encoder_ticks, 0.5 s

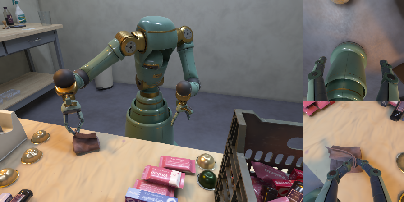R joints 1 57 38 97 64 -74 81, 400 -497 794, 67 -6 -74, -9 -100 0, 0, tips 0 -3 98, 0 7 99. L joints 39 1 -49 99 23 -115 145, 355 -39 643, 0 0 -100, 0 -100 0, 83, tips 0 50 96, 0 -49 97. Torso joints 200. Camera 932 -548 1165, -75 45 -48, 51 86 1
2054,2696,2485,3154,2777,1204,2967,0,0,-3,98,0,7,99,2489,2057,1495,3169,2314,736,3702,83,0,50,96,0,-49,97,200

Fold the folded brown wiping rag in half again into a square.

2022,2578,2566,3205,2774,1306,2883,0,0,21,81,0,-26,73,2490,2057,1495,3168,2314,736,3702,83,0,50,96,0,-49,97,200
